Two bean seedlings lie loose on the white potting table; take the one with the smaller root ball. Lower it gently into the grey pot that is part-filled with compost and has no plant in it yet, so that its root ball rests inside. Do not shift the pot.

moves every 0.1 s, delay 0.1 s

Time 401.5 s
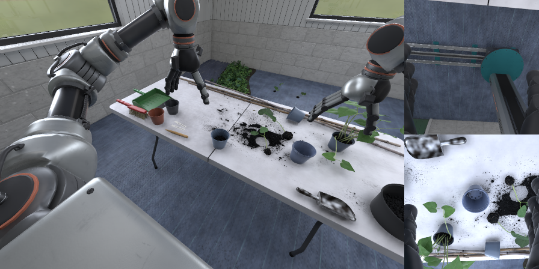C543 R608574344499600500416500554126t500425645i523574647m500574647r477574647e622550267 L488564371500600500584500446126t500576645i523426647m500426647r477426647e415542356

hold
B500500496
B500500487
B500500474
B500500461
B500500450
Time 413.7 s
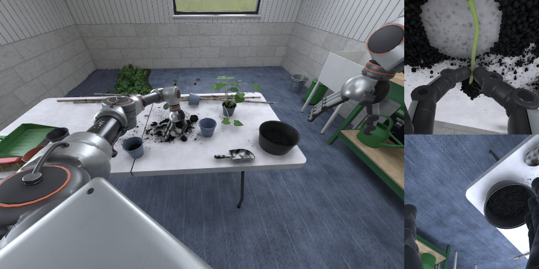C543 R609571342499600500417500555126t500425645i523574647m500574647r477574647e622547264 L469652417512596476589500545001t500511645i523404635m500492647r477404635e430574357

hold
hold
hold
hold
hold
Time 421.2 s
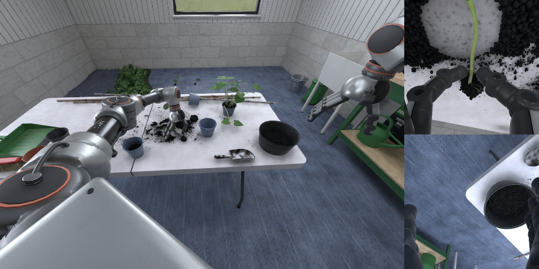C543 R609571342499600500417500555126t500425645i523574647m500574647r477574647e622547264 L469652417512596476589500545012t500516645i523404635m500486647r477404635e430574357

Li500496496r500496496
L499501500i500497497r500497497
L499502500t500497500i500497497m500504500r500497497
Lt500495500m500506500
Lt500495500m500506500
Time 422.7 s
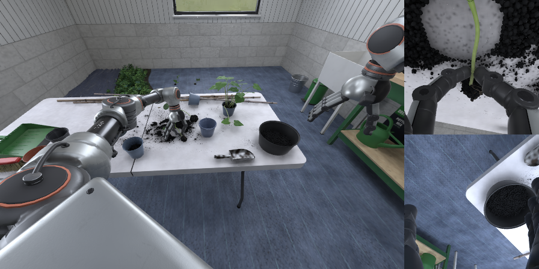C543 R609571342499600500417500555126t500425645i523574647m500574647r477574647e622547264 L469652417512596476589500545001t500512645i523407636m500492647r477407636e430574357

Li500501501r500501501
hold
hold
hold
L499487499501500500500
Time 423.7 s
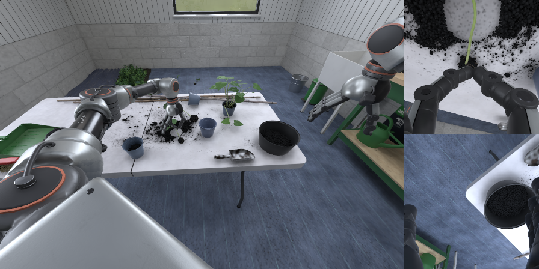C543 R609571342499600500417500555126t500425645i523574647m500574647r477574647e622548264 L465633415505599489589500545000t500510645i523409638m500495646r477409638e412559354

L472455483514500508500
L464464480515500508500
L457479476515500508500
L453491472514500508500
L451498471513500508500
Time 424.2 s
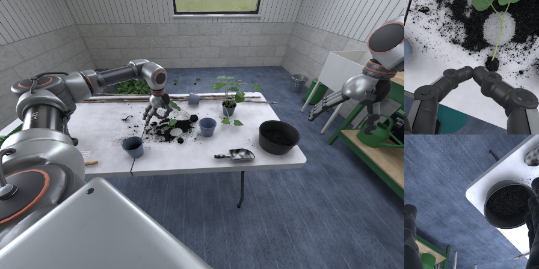C543 R609570342499600500417499555126t500425645i523574647m500574647r477574647e622547264 L446614405491598519589499545000t500510645i523410638m500495646r477410638e385551337

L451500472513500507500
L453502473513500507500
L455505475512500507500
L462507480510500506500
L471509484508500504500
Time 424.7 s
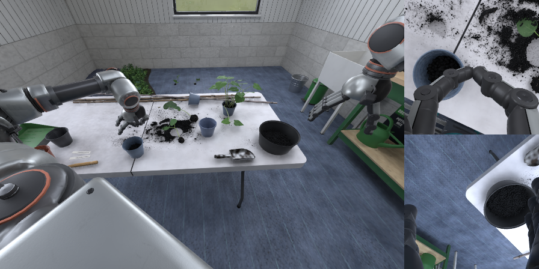C543 R609570342499600500417500555126t500425645i523574647m500574647r477574647e622547264 L422614392480589541590499544000t500510645i523410638m500495646r477410638e368551317

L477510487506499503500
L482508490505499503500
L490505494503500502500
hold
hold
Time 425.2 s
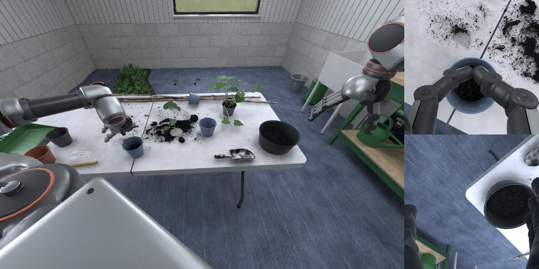C543 R609570342499600500417500555126t500425645i523574647m500574647r477574647e622547264 L410618385475582551590499544000t500510645i523410638m500495646r477410638e362550304

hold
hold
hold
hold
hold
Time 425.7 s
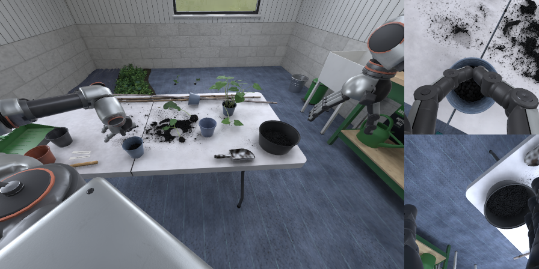C543 R609570342500600500417500555126t500425645i523574647m500574647r477574647e622547264 L410618385475582551590499544000t500510645i523410638m500495646r477410638e362550304

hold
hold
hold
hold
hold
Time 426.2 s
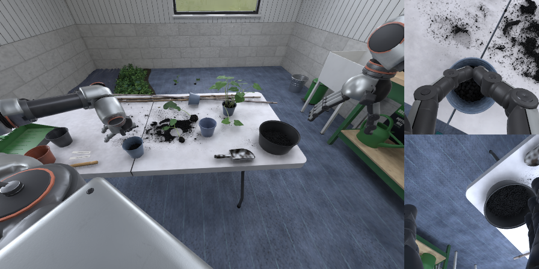C543 R609570342499600500417500555126t500425645i523574647m500574647r477574647e622547264 L410618385475582551590499544000t500510645i523410638m500495646r477410638e362550304

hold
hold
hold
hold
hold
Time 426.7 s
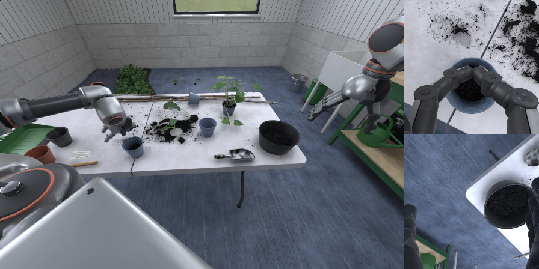C543 R609570342499600500417500555126t500425645i523574647m500574647r477574647e622547264 L410618385475582551590499544000t500510645i523410638m500495646r477410638e362550304

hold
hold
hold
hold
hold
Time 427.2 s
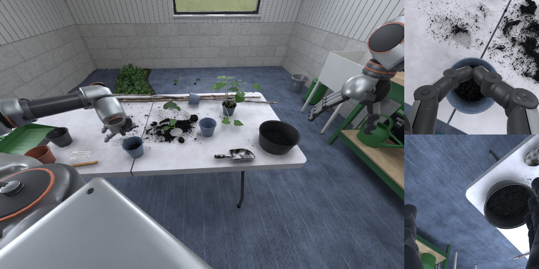C543 R609570342499600500417500555126t500425645i523574647m500574647r477574647e622547264 L410618385475582551590499544000t500510645i523410638m500495646r477410638e362550304

hold
hold
L510500508496500498500
L521501517492500496500t500498499i500498499m500502499r500498499
L532502526487501495500t500502500i500494496m500497500r500494496
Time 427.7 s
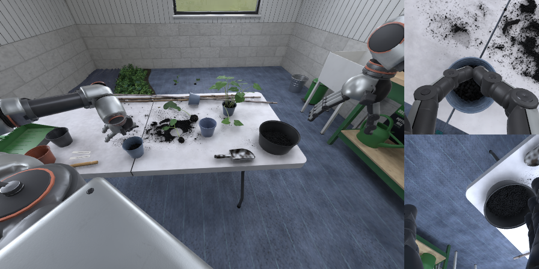C543 R609570342500600500417500555126t500425645i523574647m500574647r477574647e622547264 L411618387476584549590499545000t500510645i523410638m500495646r477410638e363550307

L540502533484502493500i500491494m500496500r500491494
L545502536483502492500t500508500i500491494m500490500r500491494
L547502536483501492500t500502500i500493495m500496500r500493495e543501553
L548503535483501491500t500507500m500492500e548500550
L546505534482501491500t500503500m500497500e552503545
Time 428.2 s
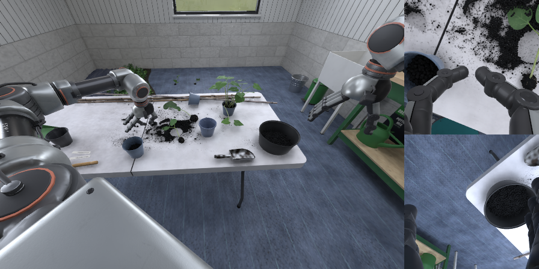C543 R609570342500600500417500555126t500425645i523574647m500574647r477574647e622547264 L434620403489597522590501543008t500514645i523399630m500488646r477399630e381552333

L541511532483502492500t500508500m500492500e554508539
L536518529483502492500t500503500m500497500
L530525524485501492500t500507500m500493500
L524529519487500493500t500503500m500497500
L516527514490500495500t500508500m500492500
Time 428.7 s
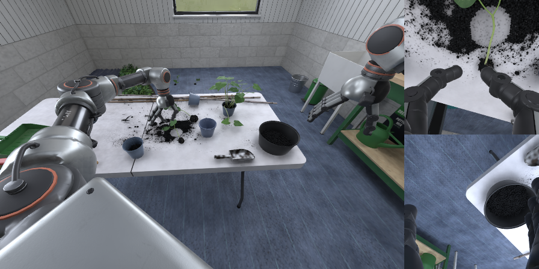C543 R609571342500600500417500555126t500425645i523574647m500574647r477574647e622548264 L457628419505599488592501540022t500520645i523397629m500481646r477397629e413558355

L509523509493501497500t500507500m500493500
L502514504t500506500
L499505501500500500500
hold
hold
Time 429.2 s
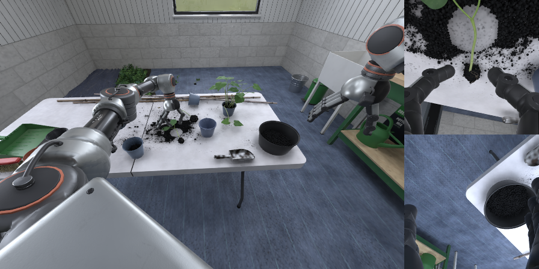C544 R609571342499600500417500555126t500425645i523574647m500574647r477574647e621548264 L462638423510596475592500539038t500529645i523397629m500473646r477397629e432566359

hold
hold
hold
hold
hold
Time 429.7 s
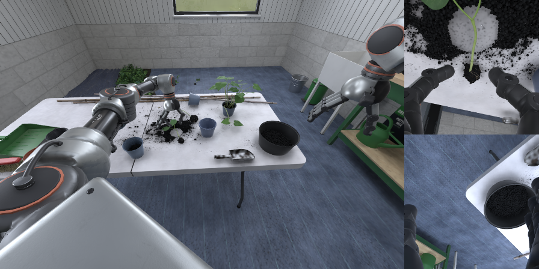C543 R609571342499600500417500555126t500425645i523574647m500574647r477574647e622548264 L462638423510597476592500539039t500529645i523397629m500472646r477397629e431566359

hold
hold
hold
hold
hold
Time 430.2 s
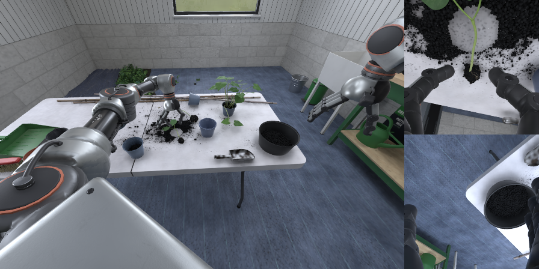C543 R609571342499600500417500555126t500425645i523574647m500574647r477574647e622548264 L462638423510597476592500539039t500529645i523397629m500472646r477397629e431566359

hold
L504506492t500499500m500501500
L508513484t500496499i500503503m500505499r500503503
L508517481t500498500i500500499m500501500r500500499
L507519482500501499500t500495500m500504500
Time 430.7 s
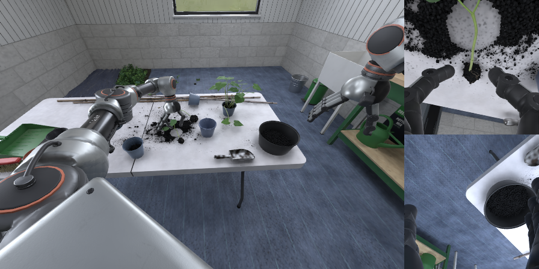C543 R609571342499600500417500555126t500425645i523574647m500574647r477574647e622548264 L464641418510597476592500539035t500528645i523398630m500475646r477398630e425568357

L507519487i500499499m500503501r500499499
L505518491t500493500m500506500
L503516495t500496500m500504500
L501513498t500496500m500504500
L501507499t500496500m500504500
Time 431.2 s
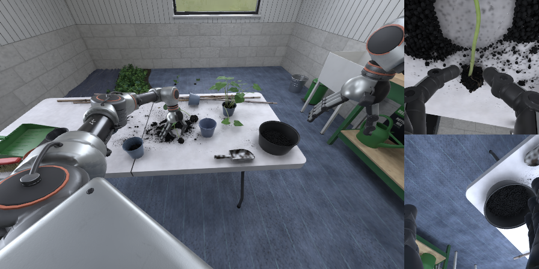C543 R609571342499600500417500555126t500425645i523574647m500574647r477574647e622548264 L466651413510596476593500538024t500521645i523399631m500480646r477399631e424572356

Lt500496500m500504500
Lt500499500
Lt500497499i500501501m500504499r500501501
Lt500496500i500498498m500504500r500498498
hold
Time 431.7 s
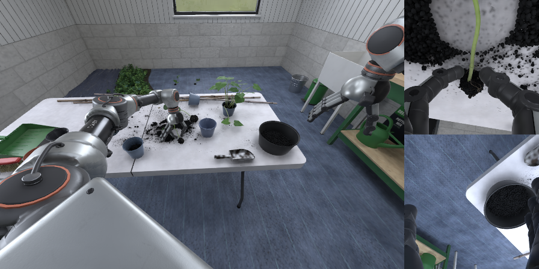C543 R609571342499600500417500555126t500425645i523574647m500574647r477574647e622548264 L467652413510596476593499538015t500518644i523400631m500485646r477400631e424572356

Lt500497501m500503501
Lt500496500m500504500
Lt500496500m500504500
Lt500495500m500505500
Lt500496500m500504500
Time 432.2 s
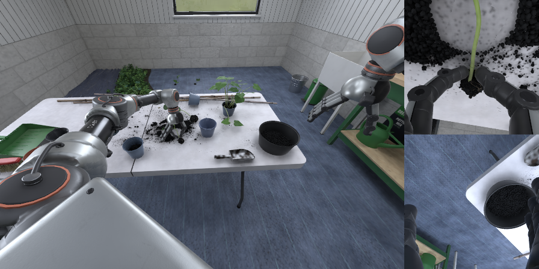C543 R609571342499600500417500555126t500425645i523574647m500574647r477574647e622548264 L467652413510596476593499538005t500513645i523400631m500490646r477400631e424572356

Lt500499500m500501500
Lt500498499i500499499m500505498r500499499
Li500501501m500505497r500501501
Lt500496498i500502502m500506497r500502502
Li500503502m500505498r500503502
